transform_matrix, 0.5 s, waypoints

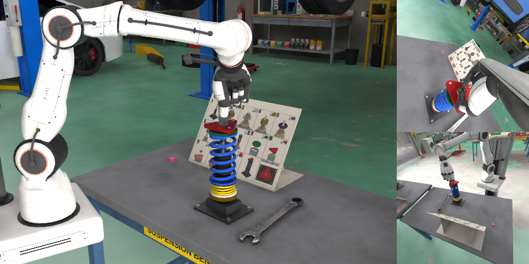R 562 -135 1015, 0 0 -100, 54 84 0, 4, tips 25 48 154, 26 83 156, 9 64 89, -14 61 79, -31 60 72. Camera -114 -1214 1391, 46 83 -31, 87 -49 -2
matrix: -0.845 0.535 0.000 0.562 0.535 0.845 0.001 -0.135 0.000 0.001 -1.000 1.015; gripper: 0.004; thumb: 0.025 0.048 0.154; index: 0.026 0.083 0.156; middle: 0.009 0.064 0.089; ring: -0.014 0.061 0.079; little: -0.031 0.060 0.072

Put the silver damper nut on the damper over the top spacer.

matrix: -0.397 0.918 0.000 0.562 0.918 0.397 -0.002 -0.134 -0.001 -0.001 -1.000 1.013; gripper: 0.000; thumb: 0.025 0.053 0.153; index: 0.026 0.080 0.155; middle: 0.009 0.063 0.089; ring: -0.014 0.062 0.079
